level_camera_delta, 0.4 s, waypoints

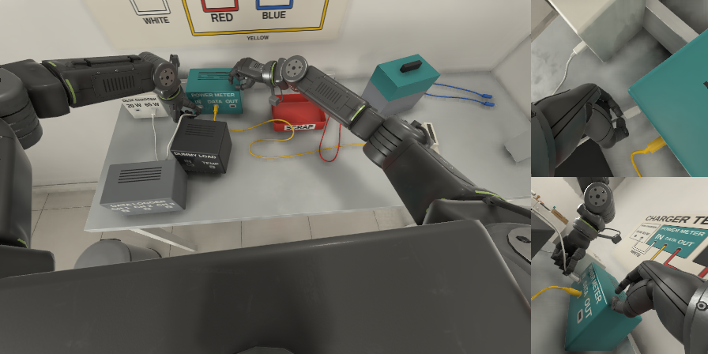R -92 447 529, -56 79 24, -74 -61 30, 0, tips 13 33 101, 13 53 105, 6 37 62, -8 34 56, -18 33 50. L -220 525 476, 64 75 15, 76 -64 -1, 0, tips 14 -31 90, 16 -45 92, 6 -36 56, -8 -33 51, -18 -33 45. Base. Head -7 64. Camera 559, 0 90 44, 100 0 0

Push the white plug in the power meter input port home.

R498515500499500500538t497462503i500500500m500500500r500500500l500500500 L505503507500500500500t501499500i500502499m500499502r500499501l500500501 B500500500
